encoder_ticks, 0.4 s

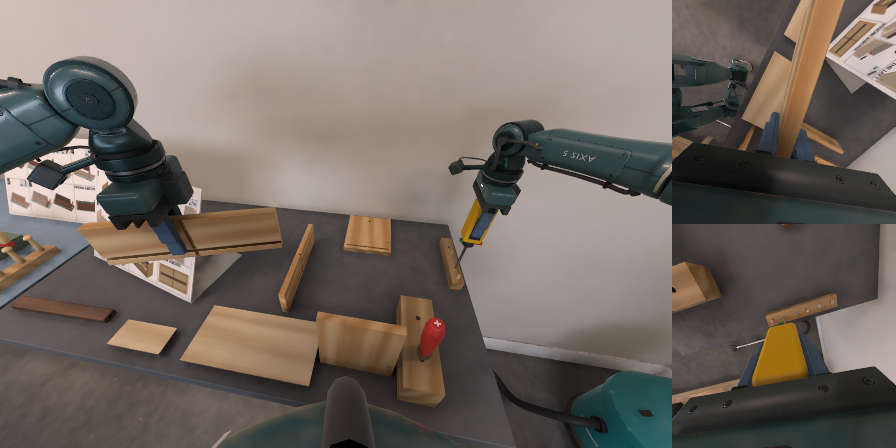R joints 101 42 -108 68 -78 84 -54, 571 -318 192, 0 0 -100, 98 -21 0, 42. L joints 96 61 -74 117 103 -107 -22, 381 259 296, 0 0 -100, 98 17 0, 15. Torso joints 434. Base. Head 2 39. Camera 115 3 553, 78 3 -63, 4 -100 0
3196,2524,823,2816,1158,2999,1431,42,3138,2745,1205,3383,3215,828,1802,15,434,0,0,2048,2071,2489

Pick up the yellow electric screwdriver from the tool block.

3196,2524,822,2817,1159,2999,1505,32,3138,2745,1206,3383,3215,828,1803,0,434,0,0,2048,2071,2489
